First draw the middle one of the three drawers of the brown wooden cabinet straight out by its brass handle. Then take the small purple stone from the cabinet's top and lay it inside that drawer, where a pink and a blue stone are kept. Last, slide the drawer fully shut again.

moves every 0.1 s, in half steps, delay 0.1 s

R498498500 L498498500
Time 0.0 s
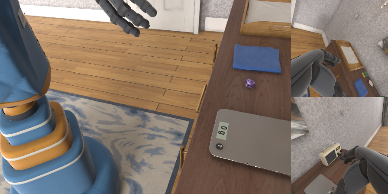C541 R497541365575566500500500400096t517487622i529606624m506607625r482607621e442464335 L470533515565535433441469426096t517513622i529394624m506393625r482393621e383574539

R498502500 L498500500
R500510500e506512503 L498510500e504512501
R502522500e509524504 L500522500e506526501
R506536503500500502500e515536507 L500532500e509536504
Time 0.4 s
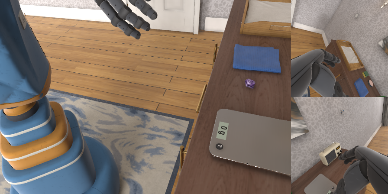C541 R498544365575566500500500400096t517487622i529606624m506607625r482607621e444467336 L471536515565535433441469426096t517513622i529394624m506393625r482393621e383577539

R509548504497500504500e522544512 L500538500500500500500e509542504
R509560504497500506500e529550518 L498548500e506550503
R511566504499500506500e535550521 L498550498e502552502
R509560504499500504500e531548518 L498544498e503546505
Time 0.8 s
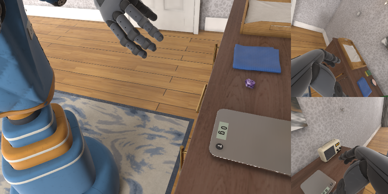C541 R501560367572570499500498400096t517487622i529606624m506607625r482607621e449477339 L471548515565535433441469426096t517513622i529394624m506393625r482393621e384588540

R509552504497500504500e528546513 L498538500e507542505
R507546503497500504500e522546510 L498534500e511540506
R509548504499500504500e524546511 L498536500e511542506
R509548504499500504500e524546511 L498536500e511540508
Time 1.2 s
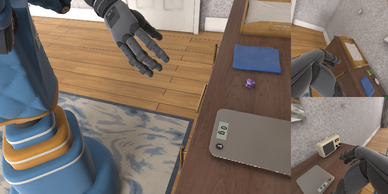C541 R503570368570571498500497400096t517487622i529606624m506607625r482607621e454487341 L471556515565535433441469426096t517513622i529394624m506393625r482393621e385598541

R509552504497500504500e526548513 L498536500e509542508
R509554506497500504500e530550516 L498540500e511544508
R509556506497500506500e530550516 L498540500e511544508
R509556504499500506500e528550513 L498538498e511544508
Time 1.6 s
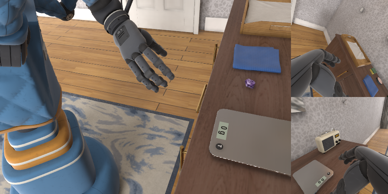C541 R505583369567574496500495400096t517487622i529606623m506607625r482607621e460498344 L471565515565535433441469426096t517513622i529394624m506393625r482393621e387608543

R509554504499500504500e528550513 L498538498e511542508
R511558504497500506500e532552516 L496540499e509544508
R511560506497500506500e533552518 L496540499e510544510
R511560506497500506500e534554516 L498538498e510544510
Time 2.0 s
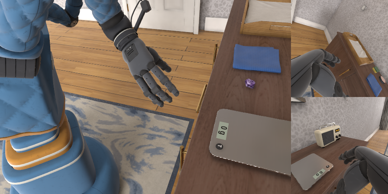C541 R508596370564576495501493400096t517487622i529606624m506607625r482607621e466509347 L471575515565535433441469426096t517513622i529394624m506393625r482393621e389618545

R511556504499500506500e532552514 L498536498e510542510
R509552504499500506500e528548511 L496534499e510538512
R507548503497500504500e526548511 L496530499e512536514
R506540503497500504500e521546508 L496524499e517530517
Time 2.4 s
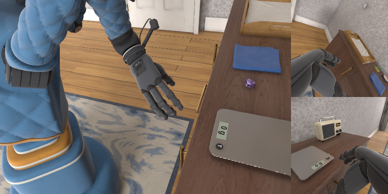C541 R511609371561579494501491400096t517487622i529606624m506607625r482607621e472520349 L471583515565535433441469426096t517513622i529394624m506393625r482393621e391626548

R504528501e513532505 L496514497e514520515
R502512500e507516503 L494504497e502508509
hold
R498498500
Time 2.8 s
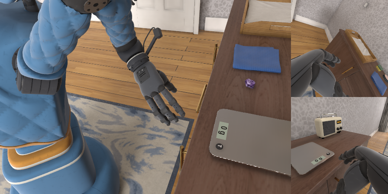C541 R511612371560579493501491400096t517487622i529606624m506607625r482607621e473524349 L470585515566535433441469426096t517513622i529394624m506393625r482393621e393628551

hold
hold
R494502497504508499500e514518490
R491506492511518498500r500499500e523534474
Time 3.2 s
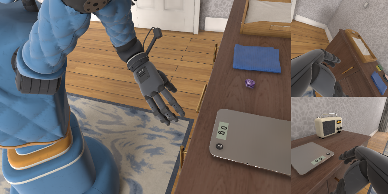C541 R511613371560579493498492400096t517487622i529606623m506607625r482607621e474525348 L470585515565535433441469426096t517513622i529394624m506393625r482393621e393628551

R490512488515530495500t500505501i500498501m500499500e531544465 L498496498
R487514483520538492500t500502501m500498500r500498500e526544468
R485518483524546490500t500507502i500495502m500495500r500497500e517534475
R483518483526550491500t500503501i500499501m500498500
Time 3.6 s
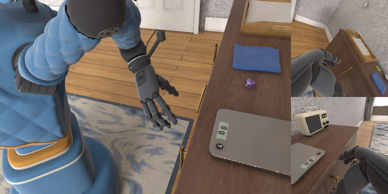C541 R508616368562577487471508405096t517491623i529604624m506605625r482604621e478534340 L470585515565535433441469426096t517513622i529394624m506393625r482393621e393628551

R483518483527550489500t500504501i500498501r500496500
R481520480528550489500t500507501i500497501m500499500r500495500 L498498500
R483520481528550491500t500501500i500498500m500498500r500499500
R485520483526552491500t500503499i500496500m500495500r500495500
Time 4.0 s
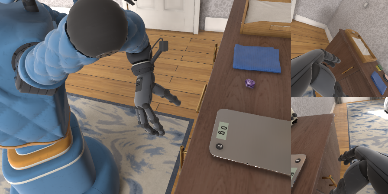C541 R505621364562576479439530427087t517498624i528600625m506603625r483600621e477539333 L470585515565535433441469426096t517513622i529394623m506393625r482393621e393628551

R485522485527552489500i500498499m500495500
R483522483528550489500t500503499i500498498m500495500
R483522483528550491500t500502500i500498498m500495500r500496500
R485524483526550491500t500504500i500496498m500495500r500495500
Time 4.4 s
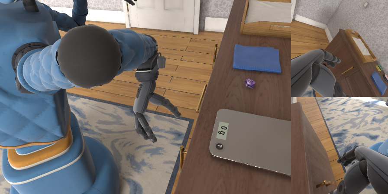C541 R501626360558576472420547464079t517500623i528593626m506596625r483595621e474546322 L470585515565535433441469426096t517513622i529394624m506393625r482393621e393628551

R485524483527550489500i500499499m500495500
R485524485527550489500t499505500i500496500m500495500r500495500
R485524485526548491500i500496500m500495500
R487524483524546490500t500507500m500498500r500495500e461616438
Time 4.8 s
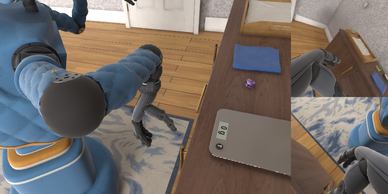C541 R498633357552578466418557507069t517504623i527589625m506590625r484589621e466561308 L470585515565535433441469426096t517513622i529394624m506393625r482393621e393628551

R490520488520538492500t500502500i500499500m500499500r500499500e466656451
R491516494516528493500t500504500i500498500m500499500r500497500e475674481
R491514494511522494500t501515500i499491500m500494500e476646500
R490512490509522496500t500501500i500497500m500496500e475590503
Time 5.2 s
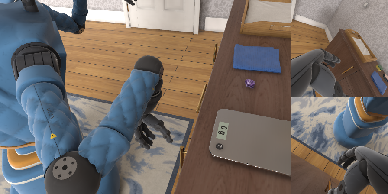C541 R497637355548580465426559534059t517511624i527585625m506588625r484586621e459597302 L471585515565535433441469426096t517513622i529394623m506393625r482393621e393628551

R490514490513526494500t500507500i500496500m500497500r500497500e467554500
R487524492520538492500t500495500i500501500m500497500e450548493
R488532490524548490500t500499500i500497500m500496500r500496500e435542488
R489536492525550488500t500502500m500499500r500497500e428542491
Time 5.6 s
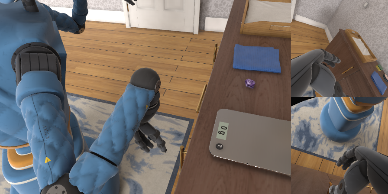C541 R495643353542583464443555561053t517513624i527582625m506583625r484583621e448610301 L470585515565535433441469426096t517513622i529394624m506393625r482393621e393628551

R489538494525548488500t499500500i500499500m500499500r500499500e425554500
R489542496525548488500t499500500i500499500m500499500r500496500
R492544499525546488500t500508499i500494499m500496499r501494500
R493544505523542488500t500501500i500499500m500499500r500499500
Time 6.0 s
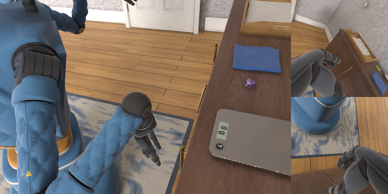C541 R493653352537586466475545586048t516515624i526579625m506581624r485578621e430624304 L471585515565535433441469426096t517513622i529394623m506393625r482393621e393628551

R495544507520538490500t500504500i500495500m500495500r500496500
R496542511516532491500t500503500i500496500r500496500
R497542514514530490500m500495500r500495500
R500542520514526492500t500504500i500495500m500495500r500495500
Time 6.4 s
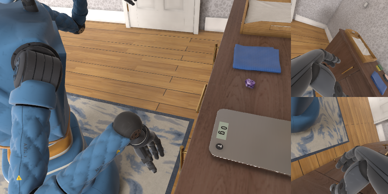C541 R492663355534588468503533594038t517520623i526574624m506576624r485574621e417633310 L470585515565535433441469426096t517513622i529394624m506393625r482393621e393628551

R501534518511520494500t500503500m500495500
R500516510505510495500m500495500e492488490
Rt501508498i500496499m500498499e510452459
R498498500t500499500i500499500m500499500e519440453
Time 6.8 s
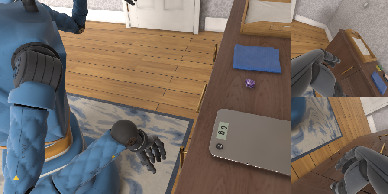C541 R492668357534589468513529595029t517524623i526570624m506570624r485571621e414631309 L470585515565535433441469426096t517513622i529394624m506393625r482393621e393628551

Rt500503500i500498500m500499500e520440457
Rt500497501i500501501m500500501e523440462
Ri500501500e527438464
Re528438469
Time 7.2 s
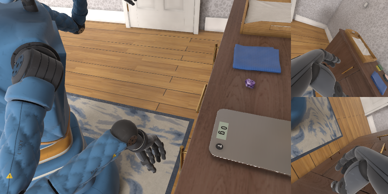C541 R492668357534589469513529595029t517524623i526569625m506570625r485571621e418618300 L470585515565535433441469426096t517513622i529394624m506393625r482393621e393628551

Re529440473
Re531442477
Re532444482
Re529448485
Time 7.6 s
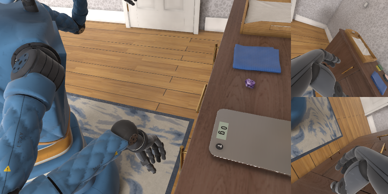C541 R492668357534589469513529595030t517523624i526570624m506571625r485571621e423605295 L471585515565535433441469426096t517513622i529394624m506393625r482393621e393628551

R498498500t500501500m500499500r500499500e528454489
R500510510503508496500e533474498
R503528525507518493500e530504504
R507536538512524490500e528530511
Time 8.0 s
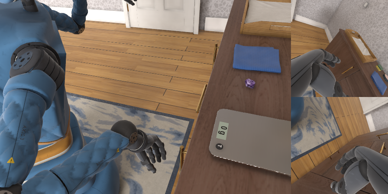C541 R493671360534589469520526595029t517524623i526570624m506570625r485570621e429600294 L470585515565535433441469426096t517513622i529394624m506393625r482393621e393628551

R509536549512526488500e529550518
R510528555510528488500e522572524
R515520562513530486500e507596538
R518516568513530484500e488618555
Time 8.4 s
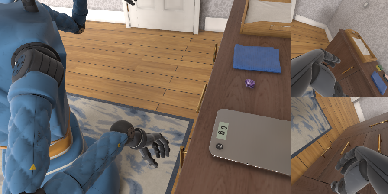C541 R496679372535588469542515589029t517524623i526570624m506570625r485570621e432615300 L471585515565535433441469426096t517513622i529394623m506393625r482393621e393628551

R524516578517536483500
R530516589522544480500
R534516592524546478500
R535516586524548478500
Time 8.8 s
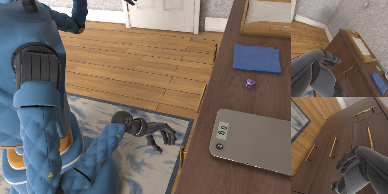C541 R503683391538587470569495572029t517524623i526570624m506570625r485570621e425646323 L470585515565535433441469426096t517513622i529394623m506393625r482393621e393628551

R534518580526550480500
R533522573528548481500e466562640
R534526569528548481500e493540615
R536528568528548483500e523524594
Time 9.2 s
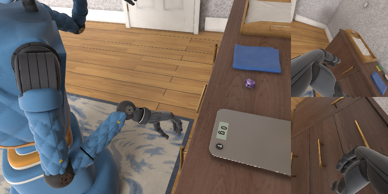C541 R511688408540588473588471538029t517524623i526570624m506570625r485570621e419661353 L470585515565535433441469426096t517513622i529394623m506393625r482393621e393628551

R539530566530548483500e544514581
R539532562532548484500e557508576
R544538559532548484500e570502574
R547542555529546485500e577494575
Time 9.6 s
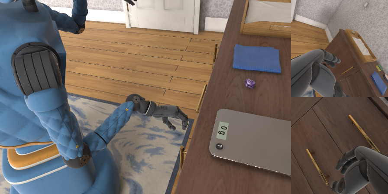C541 R521695423542588478590456497029t517524623i526570624m506570625r485570621e431663370 L470585515565535433441469426096t517513622i529394623m506393625r482393621e393628551

R548546546527538487500e577486567
R545546529522530490500e569482556
R535538511513518494500e546484537
R522528500507508497500
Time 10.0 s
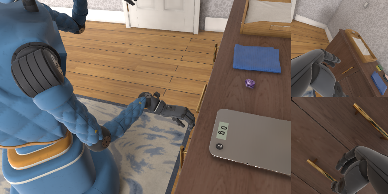C541 R531705430545587481582451470029t517524623i526570624m506570625r485570621e444660382 L470585515565535433441469426096t517513622i529394623m506393625r482393621e393628551

R511514498
hold
hold
hold
hold
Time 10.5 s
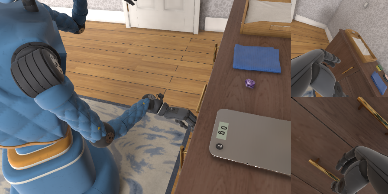C541 R532708430545587482581451468029t517524623i526570624m506570625r485570621e446659384 L470585515565535433441469426096t517513622i529394623m506393625r482393621e393628551

hold
R498496498
hold
R498496498
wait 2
R517508497
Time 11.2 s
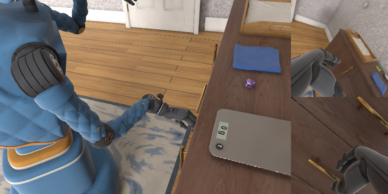C541 R532707430545587482581451468029t517524623i526570624m506570625r485570621e445659383 L470585515565535433441469426096t517513622i529394623m506393625r482393621e393628551

R534522494502498500500
R540532493
R540538491t500502500i500498500m500497500r500497500
R532536492t500504500i500496500m500495500r500495500
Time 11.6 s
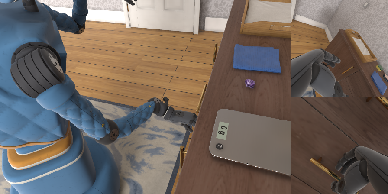C541 R541715429545588482582452469028t517525623i526570624m506569625r485569621e452656387 L470585515565535433441469426096t517513622i529394624m506393625r482393621e393628551

R520528492t500504500m500495500r500495500
R507514495t500504500i500496500m500494500r500495500
Rt500504500i500496500m500495500r500495500
Rt499504500i500496500m500494500r500495500
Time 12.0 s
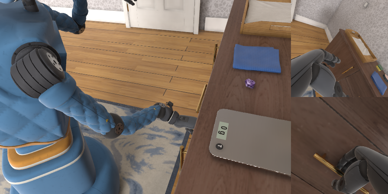C541 R543719428545588483582452468017t517530623i525564624m506562625r486562621e454655390 L470585515565535433441469426096t517513622i529394624m506393625r482393621e393628551

R496496499t499504500i500496500m500494500r500495500
R485498505t500504500i500496500m500494500r500495500
R470498511t500504500i500496500m500494500r500495500
R450498517t500504500m500499499r500498499
